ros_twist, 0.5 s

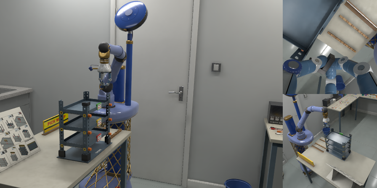R 491 195 388, 0 1 -100, -99 -12 0, 2, tips 0 -13 145, 5 6 144, -5 5 145. Base. Camera 2270 1067 738, -93 -32 -20, -33 94 3

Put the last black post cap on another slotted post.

twist: {linear: {x: 0.061, y: 0.081, z: -0.035}, angular: {x: 0.03, y: 0.00, z: -0.15}}
gripper: {position: 0.033}
thumb: {thumb_x: 0.000, thumb_y: 0.000, thumb_z: 0.000}
index: {index_x: 0.000, index_y: -0.001, index_z: 0.002}
middle: {middle_x: 0.000, middle_y: 0.000, middle_z: 0.000}
cmd_vel: {linear: {x: 0.000, y: 0.000}, angular: {z: 0.000}}
